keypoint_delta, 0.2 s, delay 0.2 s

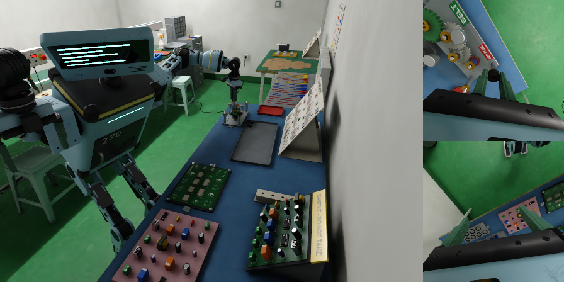R -421 337 525, 0 100 0, 59 0 81, 110. L 122 590 1517, -1 100 0, -41 0 91, 25. Base. Camera 682, -1 51 86, 100 2 0

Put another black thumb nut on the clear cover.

R500500501 L499503500514500479490500522
